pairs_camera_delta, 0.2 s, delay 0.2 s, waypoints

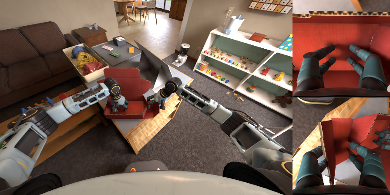R 41 55 653, -45 54 71, -89 -28 -35, 40, tips 19 -29 132, 19 27 131, -19 28 131, -19 -29 131. L -174 74 673, 0 60 80, -100 0 0, 32, tips 18 27 130, 19 -22 130, -19 -22 130, -19 25 130. Base. Head -3 53. Camera 1416, 0 -61 -79

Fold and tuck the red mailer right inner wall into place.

R: position x=-17 y=-1 z=+0 rotation rx=+0.0 ry=+4.0 rz=-3.1 grip=-1 thumb thumb_x=+0 thumb_y=+1 thumb_z=-1 index index_x=+0 index_y=+0 index_z=+0 middle middle_x=+0 middle_y=+0 middle_z=+0 ring ring_x=+0 ring_y=+1 ring_z=+0 | L: position x=+0 y=+7 z=+9 rotation rx=+0.0 ry=+0.2 rz=-0.2 grip=+5 thumb thumb_x=+0 thumb_y=+0 thumb_z=+1 index index_x=+0 index_y=-4 index_z=+1 middle middle_x=+0 middle_y=-3 middle_z=+1 ring ring_x=+0 ring_y=+2 ring_z=+0 | base forward=+0 left=+0 turn_left=+0.0 | head pan=+1.0 tilt=-0.1
